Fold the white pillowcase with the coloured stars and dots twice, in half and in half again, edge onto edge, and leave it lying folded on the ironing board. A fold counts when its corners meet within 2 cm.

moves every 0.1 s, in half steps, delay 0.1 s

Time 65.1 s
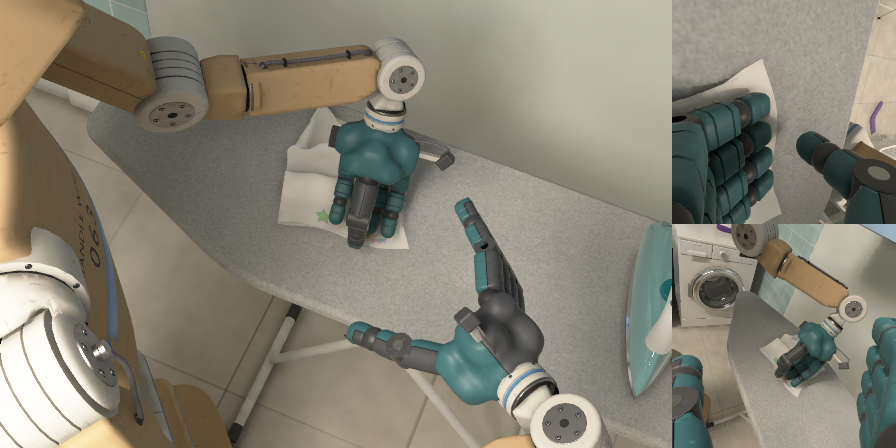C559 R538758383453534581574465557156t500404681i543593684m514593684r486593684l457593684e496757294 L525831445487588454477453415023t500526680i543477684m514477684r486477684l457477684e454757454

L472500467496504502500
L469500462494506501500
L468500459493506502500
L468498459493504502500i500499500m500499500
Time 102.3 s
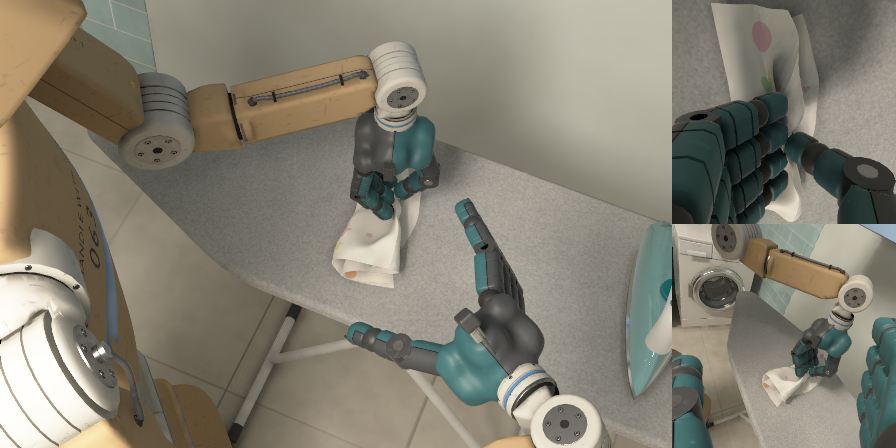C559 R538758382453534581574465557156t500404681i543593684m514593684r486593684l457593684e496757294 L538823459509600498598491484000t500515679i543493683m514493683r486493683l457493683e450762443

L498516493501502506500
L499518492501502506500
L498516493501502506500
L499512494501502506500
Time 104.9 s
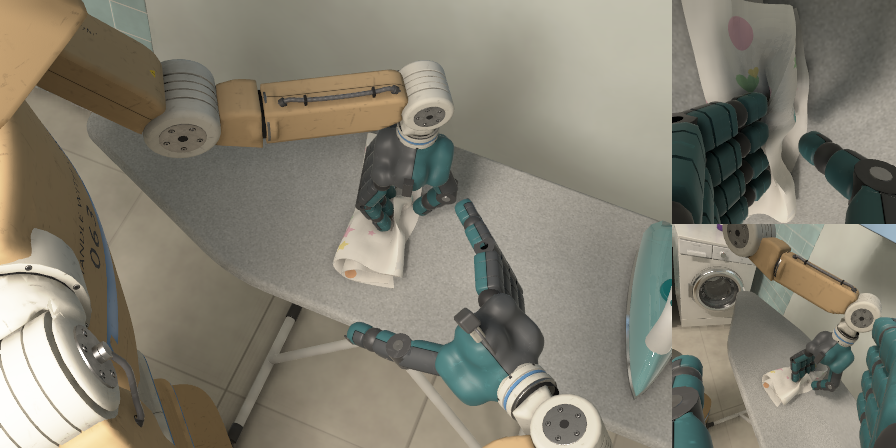C559 R538758382453534581574465557156t500404681i543593684m514593684r486593684l457593684e496757294 L543829456501600499598499482029t500529681i543474684m514474684r486474684l457474684e459755443

hold
hold
hold
L496496499
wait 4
L496476502
L496458502
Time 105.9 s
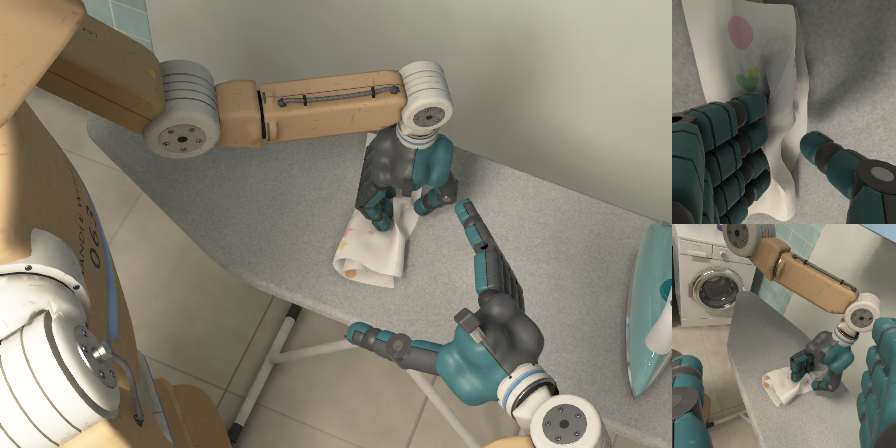C559 R538758383453534581574465557156t500404681i543593684m514593684r486593684l457593684e496757294 L543828456501600499598499482030t500530681i543474684m514474684r486474684l457474684e459756443

L496452502
L492454504
L486448522502504501500
L478442543500506503500
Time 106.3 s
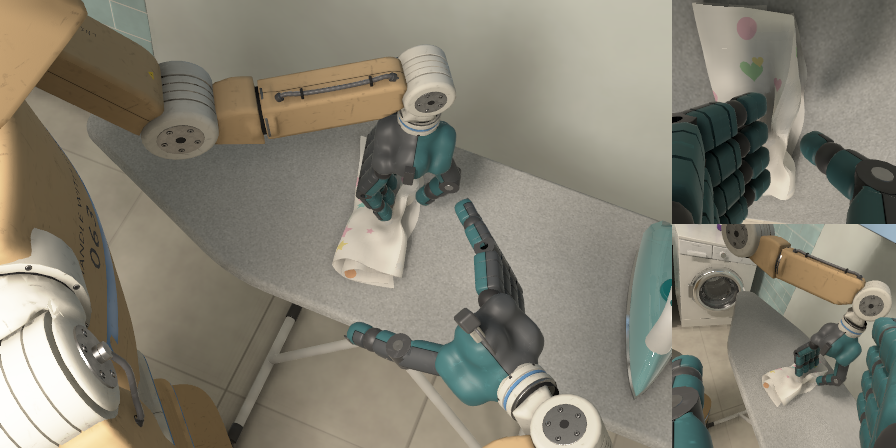C559 R538758382453534581574465558156t500404681i543593684m514593684r486593684l457593684e496757294 L542818456502600499598498482030t500530681i543474684m514474684r486474684l457474684e458756444

L470438560499508502500
L466438572499510502500
L462438574500510503500
L466442569500510503500
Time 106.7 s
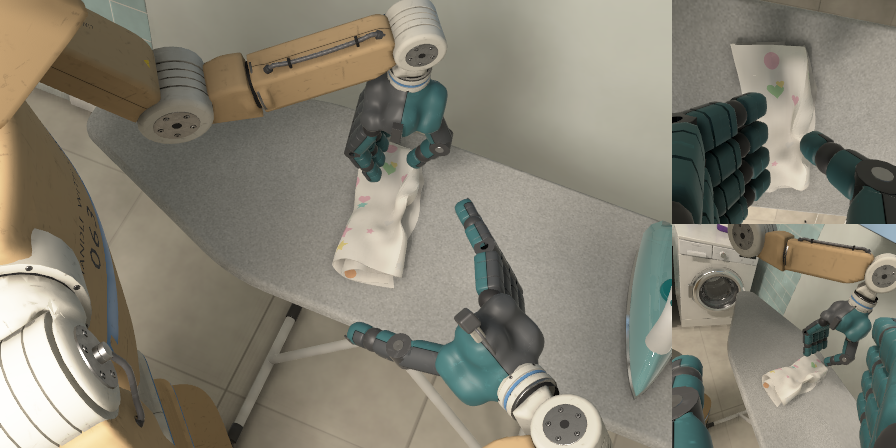C559 R538758383453534581574465557156t500404681i543593684m514593684r486593684l457593684e496757294 L536805469501600500597499475030t500530681i543474684m514474684r486474684l457474684e455756455

L478464543500506503500
L490486517
hold
hold
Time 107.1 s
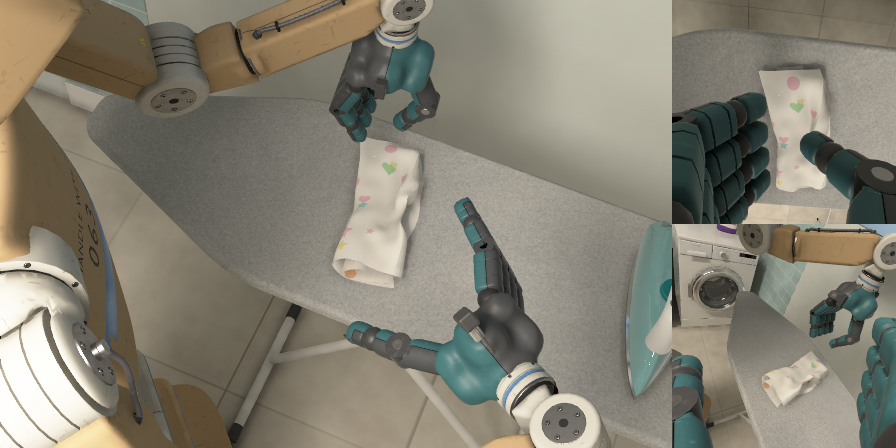C559 R537758383453534581574465557156t500404681i543593684m514593684r486593684l457593684e496757294 L533800477500600500596500472030t500530681i543474684m514474684r486474684l457474684e454755459

L498500499t500502500i500498500m500498500r500498500l500498500
L500506500
L500508500502500501500t500505500i500495500m500495500r500495500l500495500
L500508500t500502500i500499500m500499500r500499500l500499500
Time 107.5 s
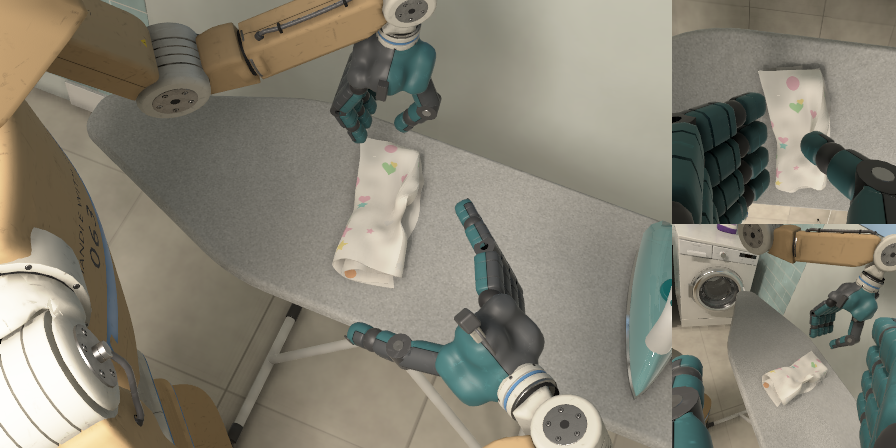C559 R538758382453534581574465558156t500404681i543593684m514593684r486593684l457593684e496757294 L533800477500600500596500472033t500531681i543472684m514472684r486472684l457472684e455755459

L501508498503498500500t500506500i500494500m500494500r500494500l500494500
L500508500t500502500i500499500m500499500r500499500l500499500
L500508500t500506500i500494500m500494500r500494500l500494500
L500508500502500501500t500501500i500499500m500499500r500499500l500499500
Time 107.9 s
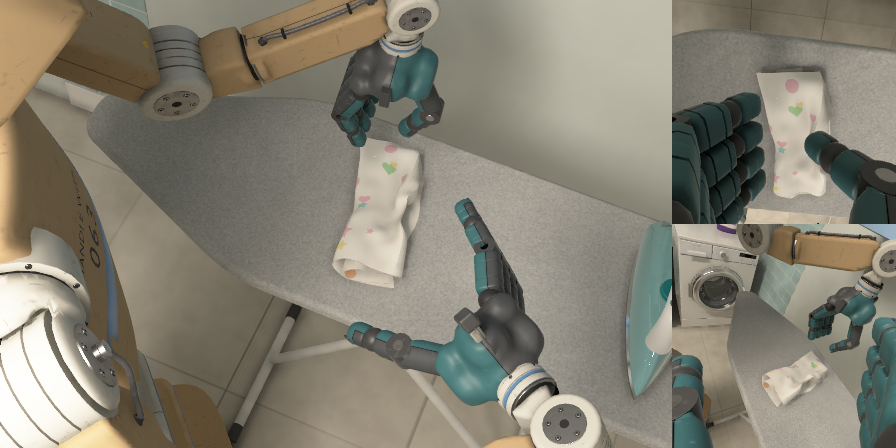C559 R538758383453534581574465557156t500404681i543593684m514593684r486593684l457593684e496757294 L534803476499600502596501473041t500535681i543468684m514468684r486468684l457468684e455755458

L501506498t500506500i500494500m500494500r500494500l500494500
L501506498t500502500i500499500m500499500r500499500l500499500
L503506500503498500500t500507499i500494499m500494499r500494499l500494499
L500508500t500502499i500499499m500499499r500499499l500499499
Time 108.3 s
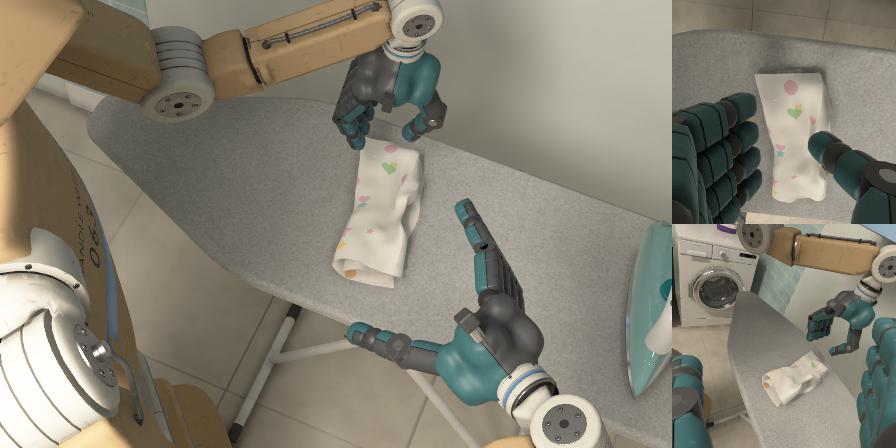C559 R538758382453534581574465557156t500404681i543593684m514593684r486593684l457593684e496757294 L535805476498600502596503473049t500539681i543464684m514464684r486464684l457464684e456755456

L500508500t500506500i500494500m500494500r500494500l500494500
L500508500t500502500i500498500m500498500r500498500l500498500
L502506501503500500500t500507500i500493500m500493500r500493500l500493500
L500506500t500503500i500498500m500498500r500498500l500498500
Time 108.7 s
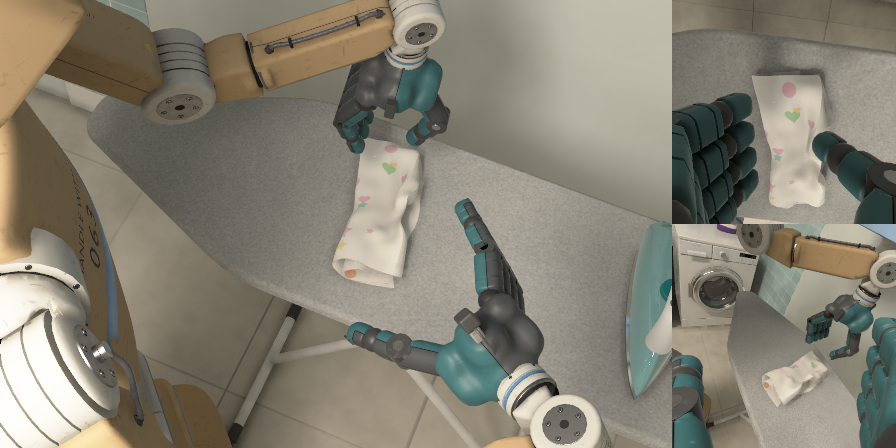C559 R538758383453534581574465557156t500404681i543593684m514593684r486593684l457593684e496757294 L536808476498600504596503474057t500543681i543460683m514460683r486460683l457460683e457755456

L501506498502498501500t500508500i500494500m500494500r500494500l500494500
L501508498t500503500i500498500m500498500r500498500l500498500
L501508498t500508500i500493500m500493500r500493500l500493500
L498508499t500503500i500498500m500498500r500498500l500498500
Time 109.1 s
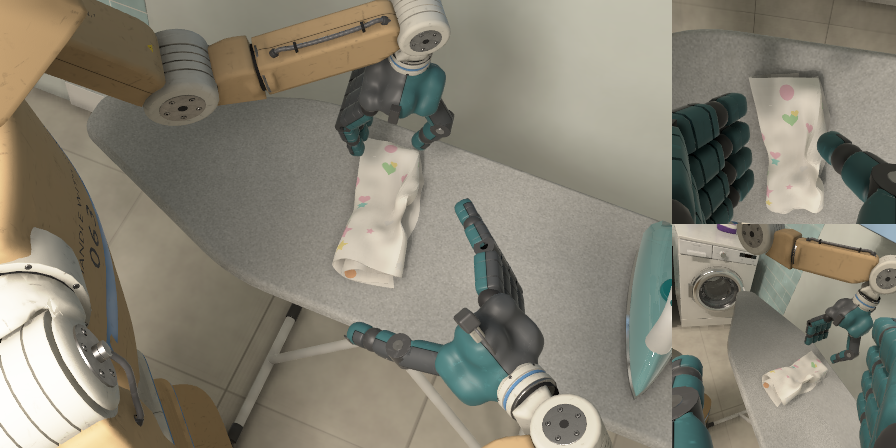C559 R538758382453534581574465557156t500404681i543593684m514593684r486593684l457593684e496757294 L537810476497600505597504475067t500548681i543455683m514455683r486455683l457455683e458754455

L500506500503500500500t500507500i500493500m500493500r500493500l500493500
L500508500t500503500i500498500m500498500r500498500l500498500
L500508500503498500500t500508500i500493500m500493500r500493500l500493500
L500506500t500503500i500498500m500498500r500498500l500498500
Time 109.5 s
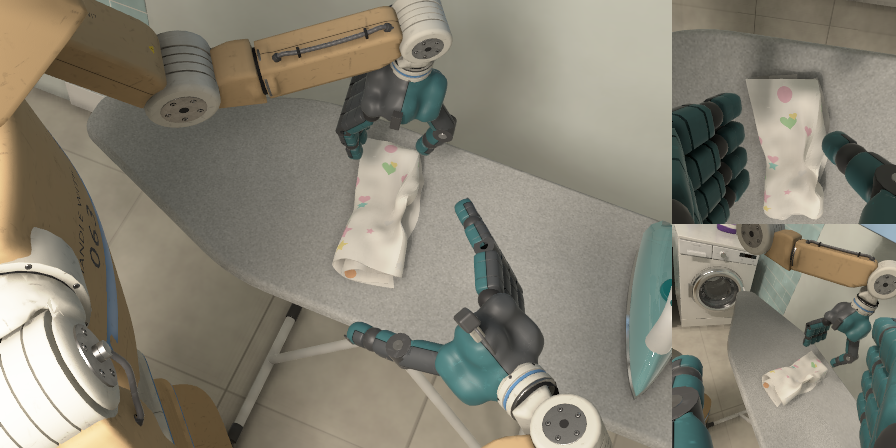C559 R538758383453534581574465557156t500404681i543593684m514593684r486593684l457593684e496757294 L538812475497600506597505475077t500553681i543450683m514450683r486450683l457450683e459754454

L500506500t500508500i500493500m500493500r500493500l500493500
L500508500502500501500t500503500i500498500m500498500r500498500l500498500
L500508500t500508500i500493500m500493500r500493500l500493500
L501506498t500503500i500498500m500498500r500498500l500498500
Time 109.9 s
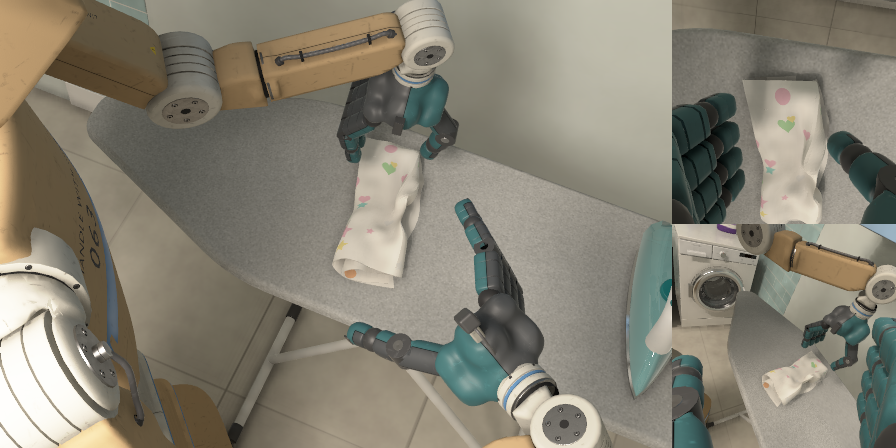C559 R538758383453534581574465557156t500404681i543593684m514593684r486593684l457593684e496757294 L539815475496600507597506476088t500558681i543445683m514445683r486445683l457445683e460753453

L501506498501498498500t500508500i500493500m500493500r500493500l500493500
L501506498503498500500t500503500i500497500m500497500r500497500l500497500
L498508499t500508500i500493500m500493500r500493500l500493500
L500506500t500503500i500497500m500497500r500497500l500497500
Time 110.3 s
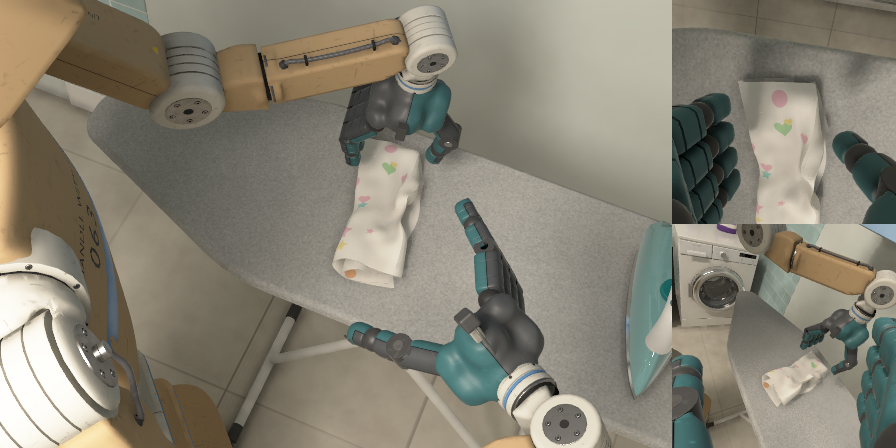C559 R538758383453534581574465557156t500404681i543593684m514593684r486593684l457593684e496757294 L540817475496600509597506477098t500563681i543439684m514439684r486439684l457439684e460752453

L500508500t500508500i500493500m500493500r500493500l500493500
L500508500502498501500t500504500i500497500m500497500r500497500l500497500
L498508499t500508500i500493500m500493500r500493500l500493500
L498510499t500510499i500491500m500491500r500491500l500491500
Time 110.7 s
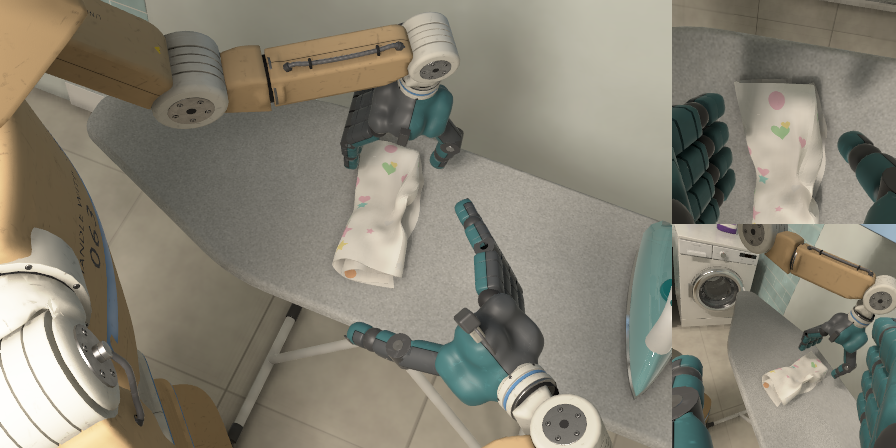C559 R538758383453534581574465557156t500404681i543593684m514593684r486593684l457593684e496757294 L540820475495599509597507478110t500569681i543434684m514434684r486434684l457434684e462751452

L497520500
L496526502
L494530501
L494530501501500498500t500502500
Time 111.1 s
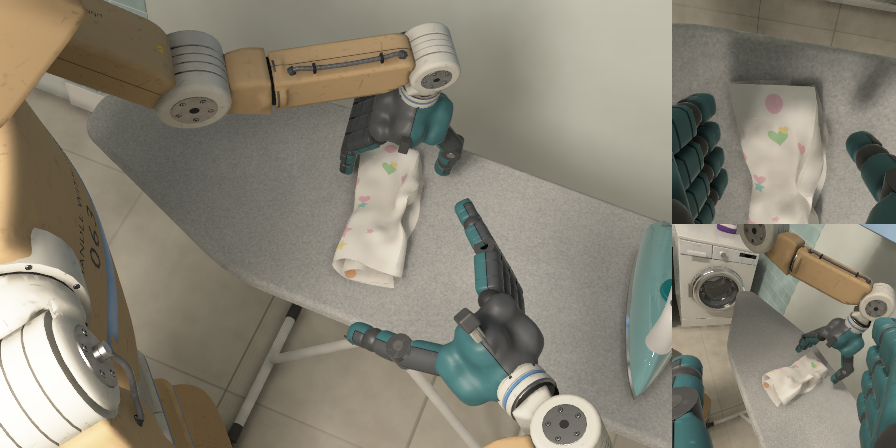C559 R538758382453534581574465557156t500404681i543593684m514593684r486593684l457593684e496757294 L541825475495599509597507478126t500577680i543425684m514425684r486425684l457425684e462751452

L494530501
L494526501
L494514501
L494502501
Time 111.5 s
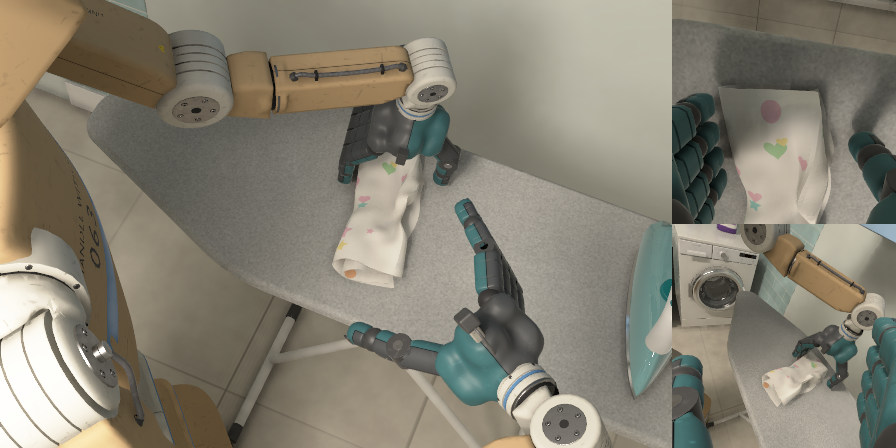C559 R538758383453534581574465557156t500404681i543593684m514593684r486593684l457593684e496757294 L540832475495599510597507478128t500579680i543425684m514425684r486425684l457425684e463750452

hold
hold
hold
L490496500
L483496502
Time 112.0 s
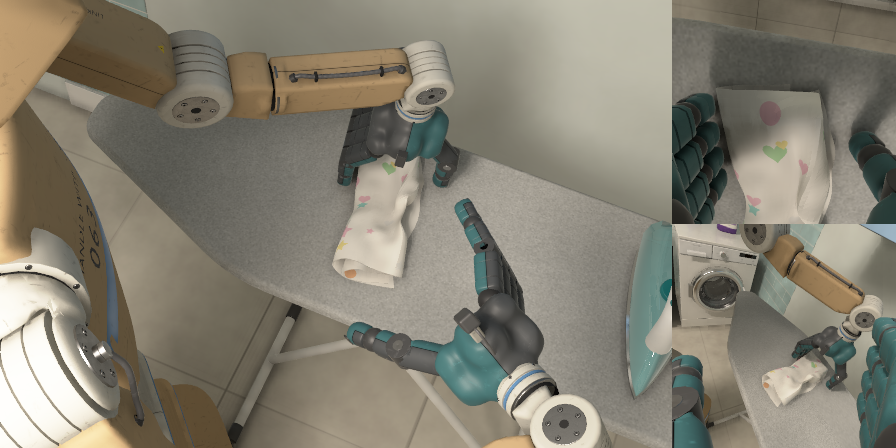C559 R538758382453534581574465557156t500404681i543593684m514593684r486593684l457593684e496757294 L540832475495599510597507478128t500579680i543425684m514425684r486425684l457425684e462751452

L480498503
L484496505
L484498505
L484496505
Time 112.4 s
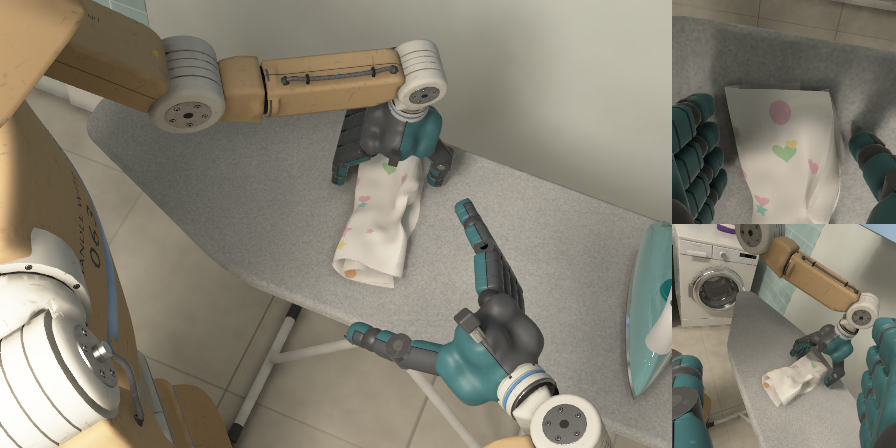C559 R538758382453534581574465558156t500404681i543593684m514593684r486593684l457593684e496757294 L537832476495599510597507478128t500579680i543425684m514425684r486425684l457425684e459754452

L483496502
L483498502
L483498502
L484496505
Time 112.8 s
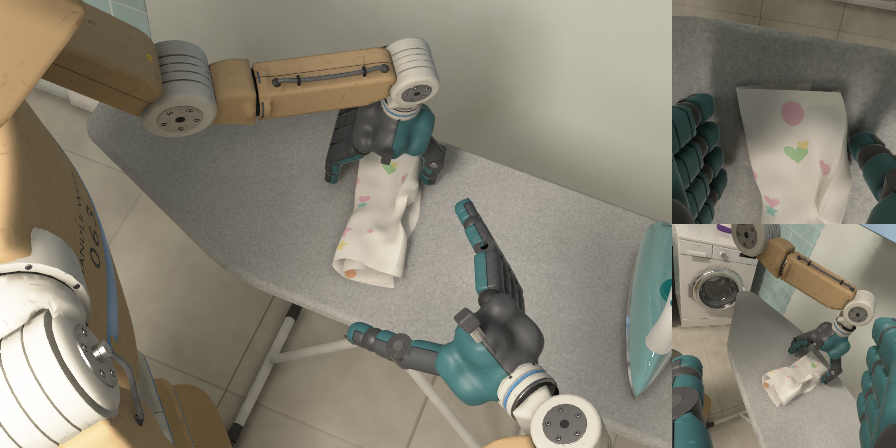C559 R538758383453534581574465558156t500404681i543593684m514593684r486593684l457593684e496757294 L535832476495599510597507478128t500579680i543425684m514425684r486425684l457425684e457756451

L488496503
hold
hold
hold
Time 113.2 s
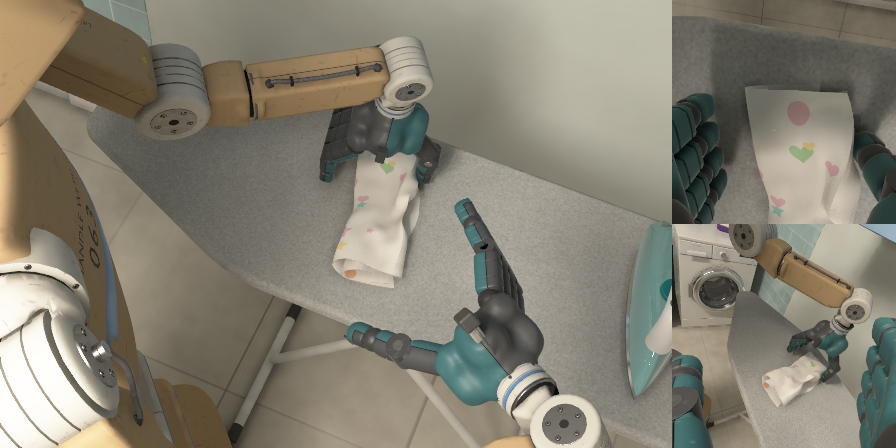C559 R538758383453534581574465557156t500404681i543593684m514593684r486593684l457593684e496757294 L533832477495599510597507478128t500579680i543425684m514425684r486425684l457425684e455757451

L493496502
L489496504
L486498505
L488498503
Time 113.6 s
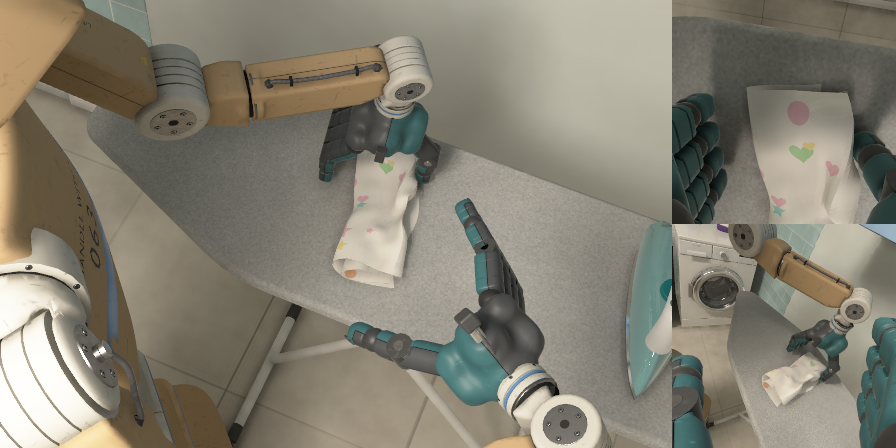C559 R538758383453534581574465558156t500404681i543593684m514593684r486593684l457593684e496757294 L532832477495599510597507478128t500579680i543425684m514425684r486425684l457425684e454758452

L488498503
L489496504
L489496504
L489498504
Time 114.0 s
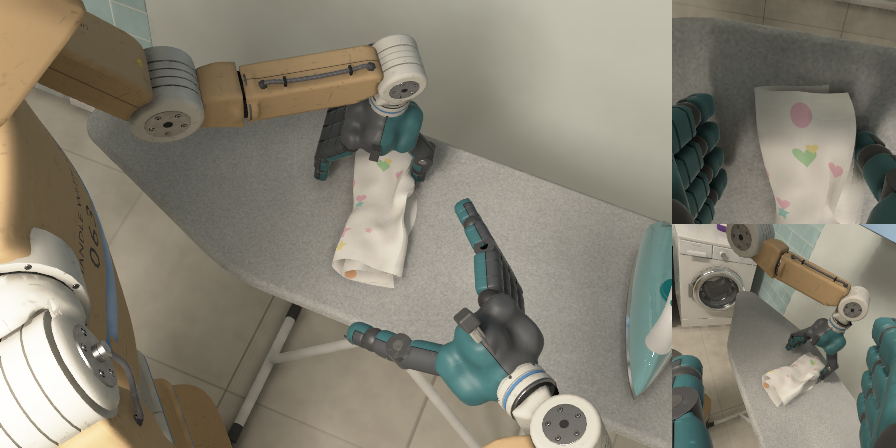C559 R538758382453534581574465557156t500404681i543593684m514593684r486593684l457593684e496757294 L531832478495599510597507478128t500579680i543425684m514425684r486425684l457425684e453759452

L490498503
hold
hold
hold
